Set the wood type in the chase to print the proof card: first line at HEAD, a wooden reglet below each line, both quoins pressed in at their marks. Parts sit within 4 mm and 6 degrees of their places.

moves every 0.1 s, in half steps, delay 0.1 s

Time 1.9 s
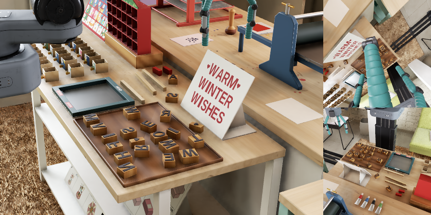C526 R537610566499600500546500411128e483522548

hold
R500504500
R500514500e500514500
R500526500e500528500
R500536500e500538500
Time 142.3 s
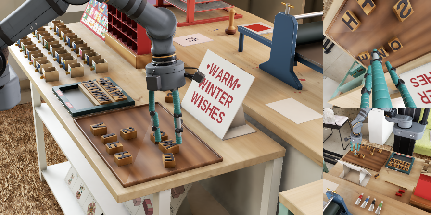C526 R509678561510598482451521585058e450576565

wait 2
R500502500
R498504500500498500500
R498510500
R500514500
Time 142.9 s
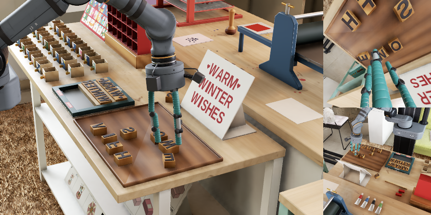C526 R508679561510598482451521584058e450577565

R500518500
R500516500
R500512500
R500506500500500500487
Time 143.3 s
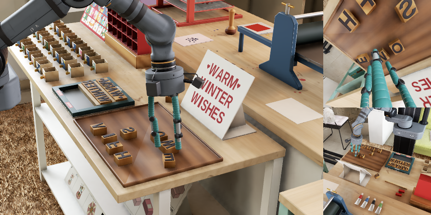C526 R508682561510598482451521584058e451578565

hold
hold
hold
R500500500500500500494
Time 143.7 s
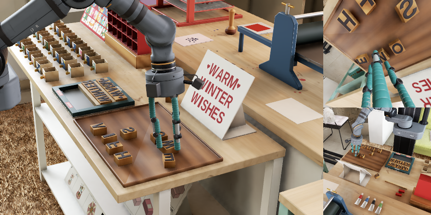C526 R508683561510598482451521584047e451579565

R500492500
R500484502
R498472502500498500500
R496466504500494500506
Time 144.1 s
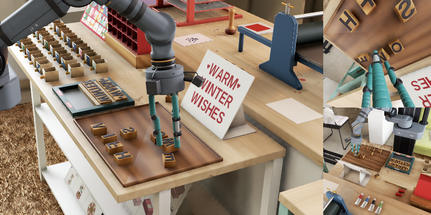C526 R508679561511598482450521584047e450577565

R489464513500484500500
R480468522500474500500
R469478535500458500500
R458490546500442502500
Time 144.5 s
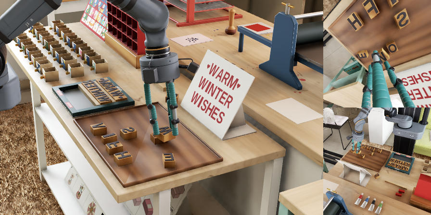C526 R504673566515598485434521572047e443570565

R446498559500426502500
R438500569500414500500
R431500574500408500500
R427498578500404502500
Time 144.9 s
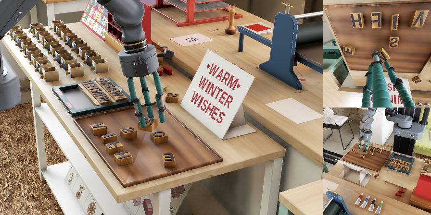C526 R491672580521598495404522519047e431563568

R427500580502402504500
R427500580502402504500
R424500582500400502500
R425500580500402502500
